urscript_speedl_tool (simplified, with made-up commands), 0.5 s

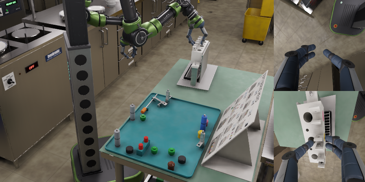R 345 659 1643, 15 98 -9, -91 18 37, 31, tips 0 -25 146, 12 23 147, -12 23 146. L -47 862 1908, 18 98 7, -93 19 -33, 20, tips 0 19 145, 12 -18 147, -12 -18 147. Base. Camera 1772, 0 51 86, 100 0 0

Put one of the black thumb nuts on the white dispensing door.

right: speedl(in_tool([0.187, -0.040, -0.052, -0.06, 0.03, 0.25]), a=5)
right: rq_move(192)
right: set_thumb([0.000, 0.000, 0.000])
right: set_index([0.000, 0.000, 0.000])
right: set_middle([0.000, 0.000, 0.000])
left: speedl(in_tool([-0.001, 0.000, 0.000, 0.00, 0.00, 0.00]), a=5)
left: rq_move(213)
left: set_thumb([0.000, 0.000, 0.000])
left: set_index([0.000, 0.000, 0.000])
left: set_middle([0.000, 0.000, 0.000])
set_base([0.000, 0.000, 0.000])
